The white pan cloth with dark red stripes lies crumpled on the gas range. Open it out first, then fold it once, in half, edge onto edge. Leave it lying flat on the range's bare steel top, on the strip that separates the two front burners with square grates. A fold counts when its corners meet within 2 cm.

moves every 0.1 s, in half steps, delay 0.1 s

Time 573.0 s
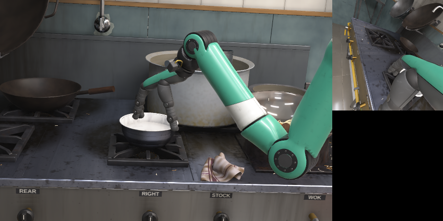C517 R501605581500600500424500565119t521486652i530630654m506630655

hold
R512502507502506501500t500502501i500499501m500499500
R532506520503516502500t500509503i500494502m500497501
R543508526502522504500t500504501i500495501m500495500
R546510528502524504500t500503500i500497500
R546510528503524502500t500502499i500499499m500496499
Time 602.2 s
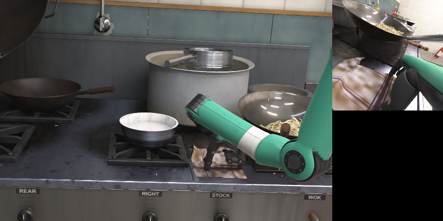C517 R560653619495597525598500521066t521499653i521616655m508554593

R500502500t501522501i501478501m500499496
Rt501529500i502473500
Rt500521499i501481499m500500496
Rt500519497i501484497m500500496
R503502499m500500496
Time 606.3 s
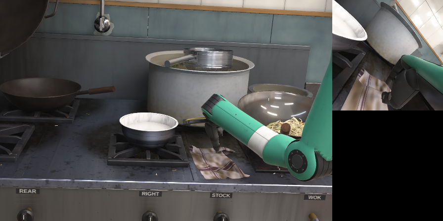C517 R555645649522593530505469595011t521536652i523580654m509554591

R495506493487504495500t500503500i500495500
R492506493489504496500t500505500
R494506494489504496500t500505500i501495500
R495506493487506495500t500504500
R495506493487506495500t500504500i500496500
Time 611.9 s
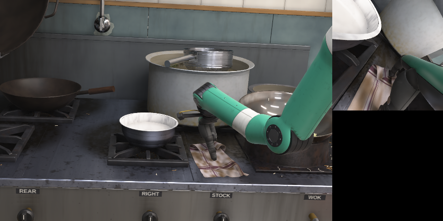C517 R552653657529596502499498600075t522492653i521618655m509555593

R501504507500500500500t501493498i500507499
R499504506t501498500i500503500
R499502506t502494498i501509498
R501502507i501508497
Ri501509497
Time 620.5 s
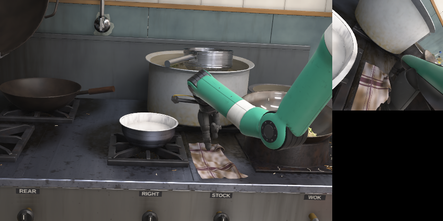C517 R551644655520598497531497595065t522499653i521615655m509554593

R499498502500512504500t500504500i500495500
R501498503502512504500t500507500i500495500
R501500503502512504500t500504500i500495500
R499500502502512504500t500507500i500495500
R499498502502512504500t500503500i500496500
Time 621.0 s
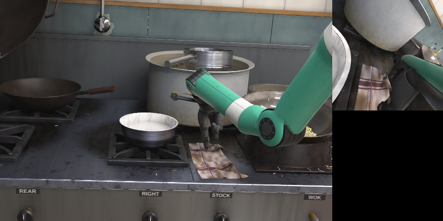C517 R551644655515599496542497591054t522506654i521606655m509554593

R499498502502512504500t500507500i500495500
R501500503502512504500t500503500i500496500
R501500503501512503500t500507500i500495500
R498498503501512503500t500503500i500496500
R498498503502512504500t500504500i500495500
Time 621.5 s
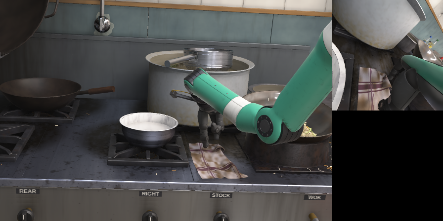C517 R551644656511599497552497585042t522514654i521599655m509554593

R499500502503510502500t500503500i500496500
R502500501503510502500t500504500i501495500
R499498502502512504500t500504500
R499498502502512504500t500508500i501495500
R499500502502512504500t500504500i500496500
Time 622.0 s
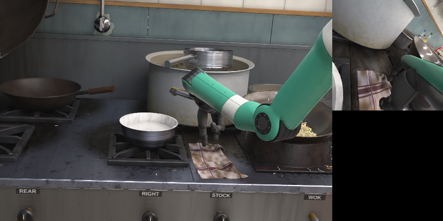C517 R550643657508600498562496579034t522520654i522593655m509554593

R499500502502512504500t500504500i500495500
R499498502503512502500t500504500i500496500
R499498502503512502500t500505500i500495500
R501500503503512502500t500505500i500496500
R501500503503512502500t500505500i501495500
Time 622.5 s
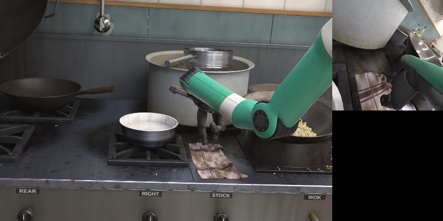C517 R550643657505600501571496571023t522527654i522586655m509554593

R499500502502512504500t500505500i501496500
R500500500502510504500t499505500i500497500
Rt500504499i500497499
R500498500t501510498i501491498m500500497
Rt500501499i500501500m499500500
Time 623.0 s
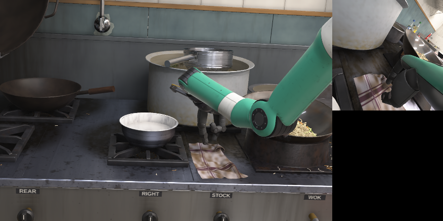C517 R550643658503600503576496565012t521535653i523580654m509554593

Rt500504499i500497500m500500499
R499502502499504497500t499499501i499502501m500500502
R498510503500512496500t500503500i500497500m500499500
R498516503499516493500t500498501i500502501m500500501
R500520504498518492500t500499500i500501500
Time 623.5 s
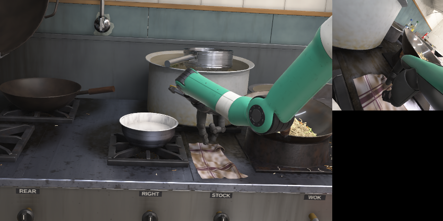C517 R550645658505600502580494560007t522539653i524577654m509554592

R499518506497520494500t500506499i501495499m500500499
R497518505498520495500t500500501i500499500m500500501
R497518505498516495500t500503501i500497501
R498516503498510495500t500502501i500498501m500500501
R499514502499506497500t500506499i500496499m500500499
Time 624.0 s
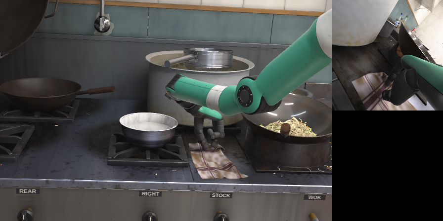C517 R550650660512599499588490546004t522540654i524575655m509554593

R500514500t501512497i502489497m500500496
R502512501t501511497i502490497m500499496
R503506502499498502500t500503499i500497499m500500499
R505502503t500492501i499508501m500500502
R505502503499498502500t499488502i498512502m500501503
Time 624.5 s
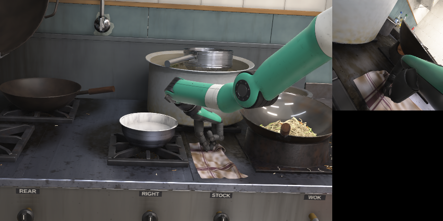C517 R550653660512599498589490545000t522549652i525567653m509554590

R505502503499496502500i499509502
R506504501499496502500t500486502i499508501
R508506502499498502500t500488501i499503500
R506506501499498502500t500484501i499506500
R506506501499496502500t500488501i499502500
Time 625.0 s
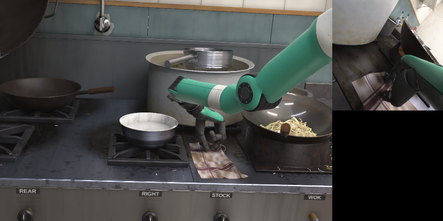C517 R552652661510599498588492547010t521537653i523580655m509555593

R506506501499496502500t500485501i499506500
R505506503499498502500t501488501i500504500
R506506501497498501500t501485500i499507499
R506506501497496501500t502489501i500503500
R504506500t501487500i499506500
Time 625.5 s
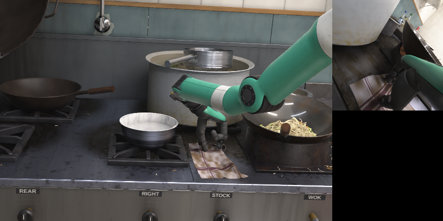C517 R553652662508600497587495550028t521523653i522588654m509555593

R506506501499498502500t501490500i499505500
R506506501499498502500t501490500i499506500
R506506501500498500500t501493500i500505500
R506506501500498500500t501493500i500505500
R506506501t501493500i500506500
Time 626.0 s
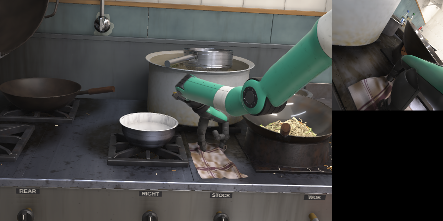C517 R555653663506600496586497551042t522513653i522596655m509555593

R506504501500498500500t500494500
R506504501t500494500i500505500
R506504501i500504500
R506504501t499495499i500506500
R506504501498500499500
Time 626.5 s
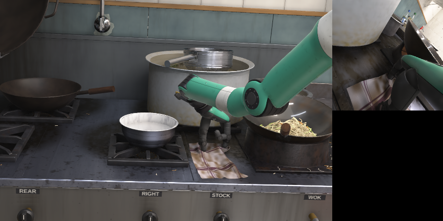C517 R556653664505600496585497552053t522506653i522603655m509555593

R506504501t499495500i500505500
R506502501i500504500
R506502501t499495500i500507500
R507502504t499497500i500505500
R507502504t499496500i500506500
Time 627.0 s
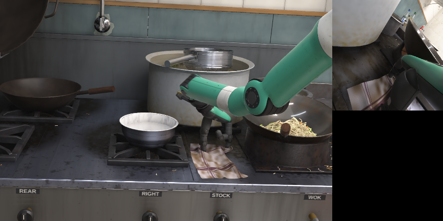C517 R558653665505600495585498552064t522499652i521612655m509555593

R506502501500500500500
R506502501t499497500i500505500
R505502503
R503502502
hold
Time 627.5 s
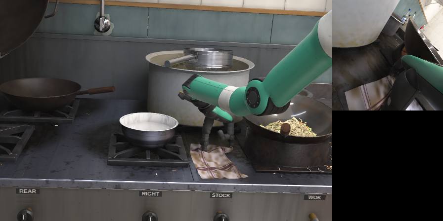C517 R559653666505600495585498552073t520494652i521619655m509555593

Rt501502501
Rt501503501
Rt501504501
R502500501t501505501i500498500
Rt501509502i500494501m500500498
R500498500t501511501i500491501m500499496
Rt501508501i500494501
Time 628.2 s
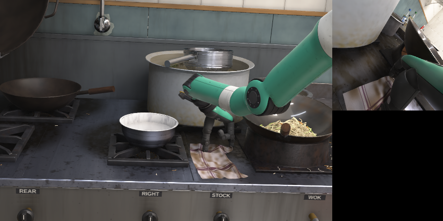C517 R559653666505600495585499552066t521499654i521615655m509555592

R496492495500498500500t500507500i500495500m500500496
R488476489502496501500t500503500i500499500m500500496
R478464478505492503500t500505500i500496500m500500496
R467468461506484506500t500494499i500506499m500500506
R469474441507482508500t500495499i500505499
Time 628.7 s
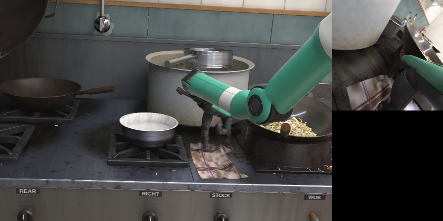C517 R556647662503600497583499556053t521508654i521608656m509554585

R483478421508486509500
R498482409508494509500t500499500i500502500
R507486403507498508500t500505500i500496500m500500499
R514490402507500508500t500502500i500498500m500500501
R519494401507500508500t500505500i500496500m500500499
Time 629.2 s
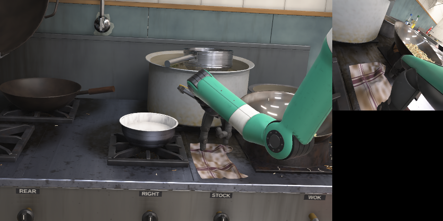C517 R553642639494600506577501563058t521505653i521612655m509554592

R526496402507500511500t500499500i500501500m500500501
R531498405507500513500
R534502404506500515500
R535504405506498515500
R531502421505498512500t500499500
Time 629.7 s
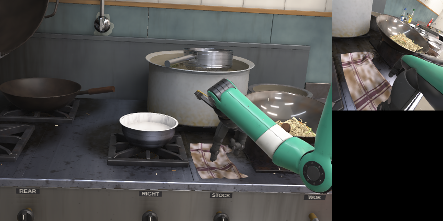C517 R560641612482597514577505564058t521505653i521612655m509554593

R516502459
R504502489
hold
hold
R497504505503514499500i500501500
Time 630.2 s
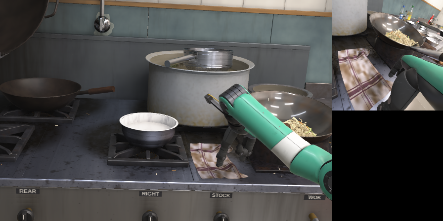C517 R563641604478596516576507565058t521504653i521612655m509554593

R494508510504528500500t500505500i500496500m500500499
R490508513507530499500t500502500i500499500m499500500
R490508513505530498500t500503500i500497500m499500500
R490508513505530498500t500503500i500498500m500500499
R490508513506530497500t501510500i501491500m501500497
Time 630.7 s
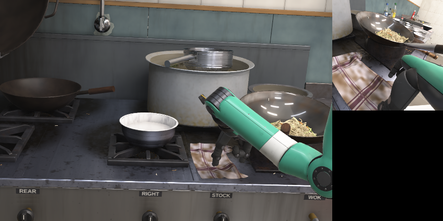C517 R561643608484595525590504544054t521507653i521609655m508554593

R491510511505532496500t500502500i500498500m501500500
R490510513505530496500t500504500i500496500
R490512513504528498500t499498500i499501500
R492516509504524498500
R494526506503514499500t500498500
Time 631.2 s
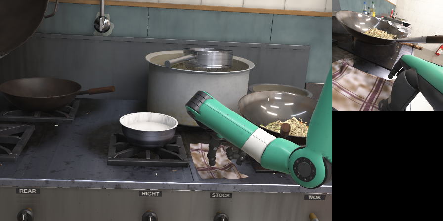C517 R559646612495594533599499516046t521513653i521604655m509554592

R499534502
R500530500
R500520500500500500500t500497500i500503500
R504508500
R508506502t500495500i500503500
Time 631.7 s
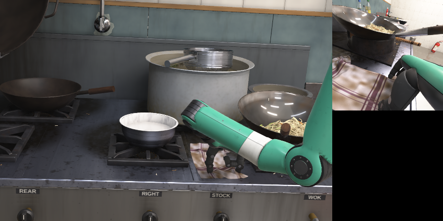C517 R559653612497594535599499512049t521511653i521606655m509554593

R508506502t500494500i501503500
R509506500499498497500t500494500i500503500
R509506500t500492500i500505500
R508504502t500493499
R508504502501498498500t499491499i500505499
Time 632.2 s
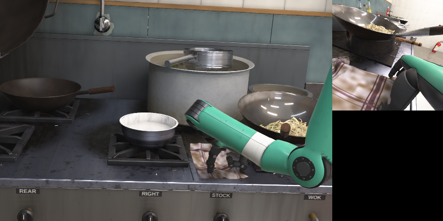C517 R561653612496594534599500513060t522503653i521612655m509554593

R509504500t499492499
Ri500502500
R502500501
Rt498500500
R500498500
Rt499502501
R500492500t499503501
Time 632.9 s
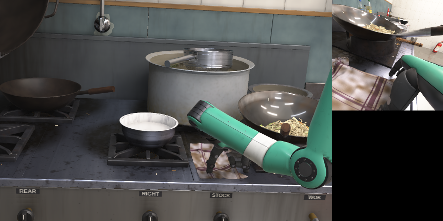C517 R563653613496594534599499514070t521495653i521616655m509554593

R500472500t499504501
R500454500t500503500
R500466500t501502500
hold
hold
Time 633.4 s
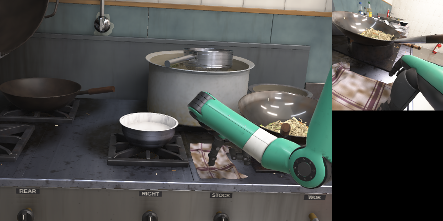C517 R562646613496594534599499514066t521499653i521616655m509554593

hold
R501492507497500501500t500502500i500498500
R502486517496502500500
R503490523497502498500t501511501i501490501m500500497
R502498522497500498500t500503500i500497500m499500500
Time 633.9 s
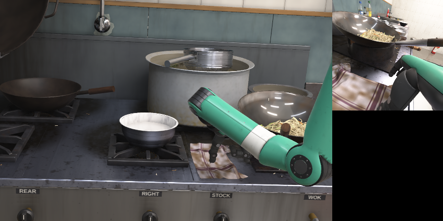C517 R563644615497595532599499513062t521501654i521614655m509554592

R502500522496502500500t500502499i500498499
R503500523496502500500t500500499i500499499m500500502
R502500524496500500500t500503500i500496500
R503500523496500500500t500505500i500494500
R503498523497502498500t500505500i500495500
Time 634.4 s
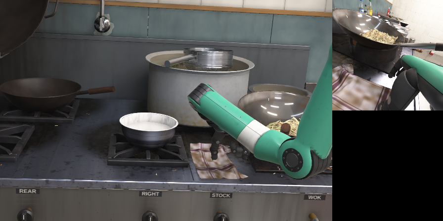C517 R564645621498596528599499512053t522507653i522607655m509554593

R503500523497502498500t500504500i500495500
R502500524496502500500t500504500i500496500
R502500524496502500500t500504500i500495500
R503500523497500498500t500504500i500496500
R502500522497500498500t500504500i500495500
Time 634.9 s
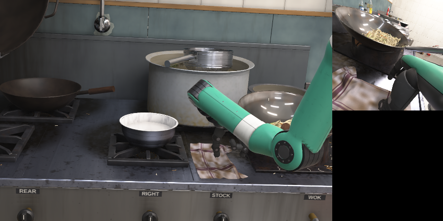C517 R565645628499597524599498511043t522514653i522599655m509554593

R503500523496502500500t500504500i500496500
R503500523496502500500t500504500i500495500
R502500522496500500500t500504500i500496500
R502500522496500500500t499504500i500495500
R504504521497502498500t500504500
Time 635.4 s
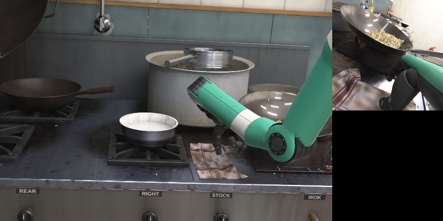C517 R565645634500598520599498510033t522520653i522592655m509554593

R504510518498502499500t500504500i500497500
R500522512t500504500
R500532504t500504500i500499500
R500530500500500500500t501505499i501494499m500500499
R500524500t500501500i500499500m499500500
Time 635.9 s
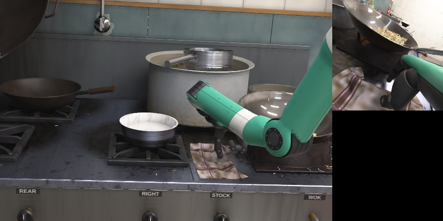C517 R566651637501598518600497509026t521526653i522589655m509554593

R500514500t500503500i500496500m500500499
Rt500500501i500503500m500500501
Ri500502500
Rt500498500
Rt500501500i500498500
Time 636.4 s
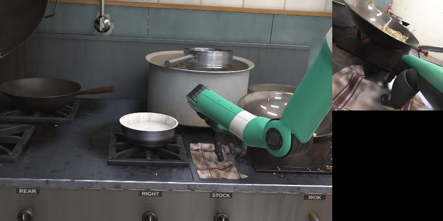C517 R566653637500598518600498509023t521528653i523588654m509554593

Rt500503500i500499500m500500499
R498502499t500503500m500500497
R497502498i500499500m500500496
R497502498t500502500
R498502499m500500498
R498502499t500501500i500499500
R496502500t500501500i500499500m500500499
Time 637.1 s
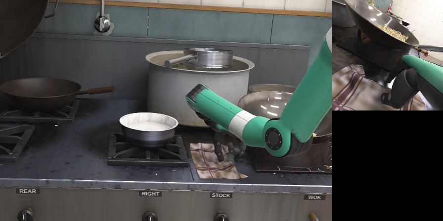C517 R565653637500598518600498509018t522532653i523586654m509554589

Rt500501500i500499500
R497502498t500501500i500499500
R497502498i500499500
R496500500i500499500
R496500500i500499500
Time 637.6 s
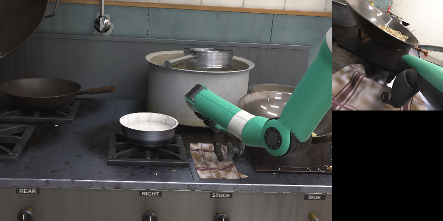C517 R564653637501598518600498509015t522535653i523585654m509554588

Rt499500500i500499500
R497500498
R496500500t499503500i500497500m500500505
Ri500496500
hold
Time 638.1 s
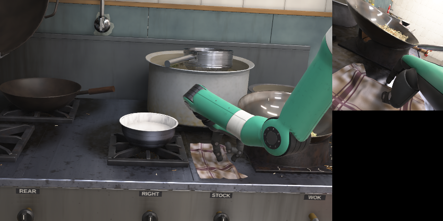C517 R563653637501598518600498509013t521536653i523583655m509554589

R498500499t500503500i500496500
Ri500496500
R500500500t500503500i500496500
Rt500503500i501496500
Ri501496500
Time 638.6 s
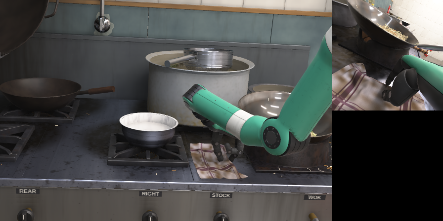C517 R563653637501598518600498509006t521540653i523577655m509554593

Rt500503500i501496500
Rt500503500i500496500
Ri500496500
Rt500503500i500496500
Rt500503500i501496500
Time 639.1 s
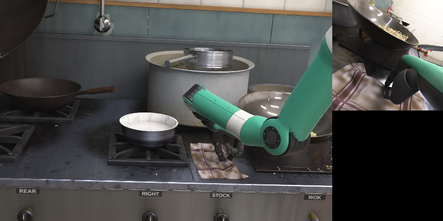C517 R563653637501598518600498509000t522544653i524571655m509554593

Rt500503500i501495500
Rt499503500i500495500
R504490500t499503500i500495499
R507480499t500504500i501494499
R509476500t500505500
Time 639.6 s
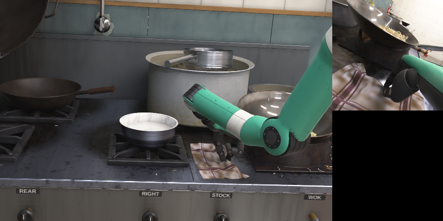C517 R563652637501598518600498509000t521546653i525566655m509554593

R509476500t500502500i500499500
R504486500t500504499i500496499m500500498
R502496501t500505498m500500497
Ri501495498m500500497
Rm500500497
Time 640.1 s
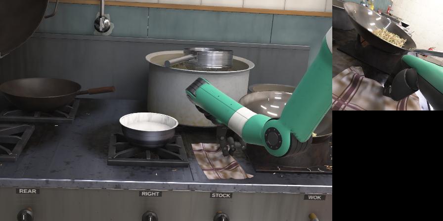C517 R565647637501598518600498509000t521547654i525566655m509554591

hold
Ri501494499
hold
hold
R491500500
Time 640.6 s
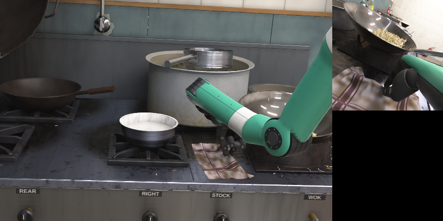C517 R565647637501598518600498509000t521547653i525566655m509554588

R482500499
R478500499
R478502499
R479504497
R479506497
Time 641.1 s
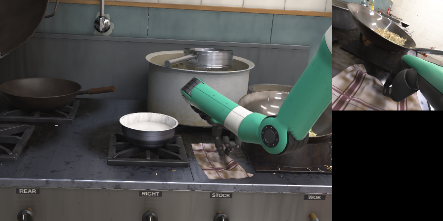C517 R561648637501598518600497509000t521547654i525566655m509554588

R480510498
R482512499
R482512499
R482512499
R488508498
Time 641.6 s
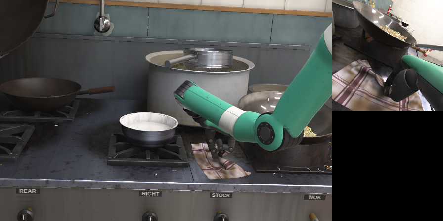C517 R555650636501598518600497509000t521547654i525566655m509554588

hold
hold
R502504501
R502508501t500504499i500496499
R502506501t500500499i499502500m500500503
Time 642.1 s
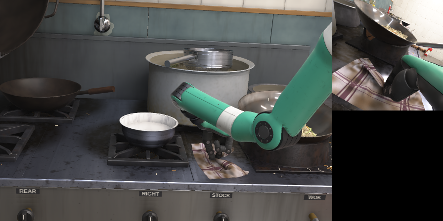C517 R554652636501598518600498509000t521547654i525566655m509554588

R504502500m500500504
R507502499t500495500i498513501m500500504
R509502500t500502500i499506500
R508504502498502499500t500497500i498514500
R506506501t501500500i499507498
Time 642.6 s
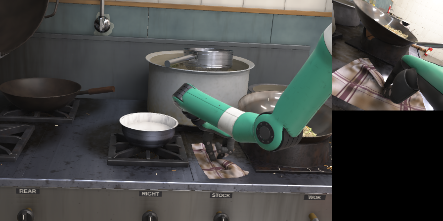C517 R555652636501598518600498509000t521544653i524570655m509554593

R507504499t501494500i499513498
R510504499501500498500t500496500i499509499
R509504500t500490500i499511500
R507504499t500489500i499504502
R507504499t500484499i499504501
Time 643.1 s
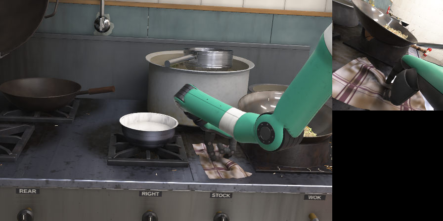C517 R557653637502598518600497508010t521539653i523584653m509554593

R507504499t500485500
R506504501t499485499i499504500
R506504501499498502500t500488500
R507504499t500488500i499505500
R507502499t500491500i499506500
